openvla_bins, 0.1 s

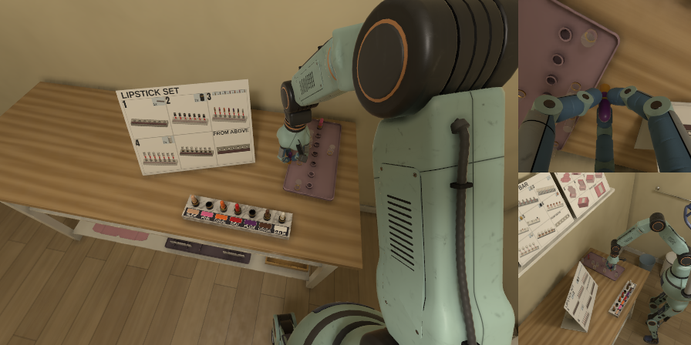R 100 -51 773, 2 52 86, -95 -26 18, 9, tips 0 -12 146, 10 6 146, -12 7 146. Base. Head -3 56. Camera 746, 0 -56 -83

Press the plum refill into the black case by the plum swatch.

119 138 122 128 133 134 0 128 128 128 128 128 128 128 128 128 128 128 128 128 128
